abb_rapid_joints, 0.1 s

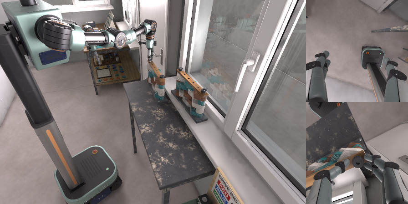R joints 66 -15 28 -6 -95 -30, 676 -79 202, -1 0 -100, 73 68 0, 34, tips 0 -27 146, 12 25 147, -12 25 147. L joints 5 23 112 25 -115 99, 424 327 123, 0 0 -100, 0 -100 0, 126, tips 0 75 145, 12 -74 147, -12 -74 147. Torso joints 892. Base. Camera -112 -1030 782, 51 59 -62, 76 -65 0
T_ROB_R: MoveAbsJ [66.0,-14.9,27.8,-5.9,-94.7,-29.8], vmax, fine, tool0;
T_ROB_R: g_MoveTo 34.5;
T_ROB_R: Set_thumb [0.0,-26.6,145.9];
T_ROB_R: Set_index [11.5,24.9,146.8];
T_ROB_R: Set_middle [-11.5,25.1,146.8];
T_ROB_L: MoveAbsJ [4.9,22.8,112.1,25.2,-115.0,99.3], vmax, fine, tool0;
T_ROB_L: g_MoveTo 126.1;
T_ROB_L: Set_thumb [0.0,75.1,145.4];
T_ROB_L: Set_index [11.5,-74.1,146.5];
T_ROB_L: Set_middle [-11.5,-74.1,146.5];
Set_torso [892.1];
Set_base [0.0,0.0,0.0];

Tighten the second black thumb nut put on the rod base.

T_ROB_R: MoveAbsJ [66.5,-14.8,26.9,-6.0,-94.3,-56.7], vmax, fine, tool0;
T_ROB_R: Set_thumb [0.0,-26.7,145.9];
T_ROB_R: Set_index [11.5,24.4,146.7];
T_ROB_R: Set_middle [-11.5,24.7,146.7];
Set_base [0.0,0.1,0.0];
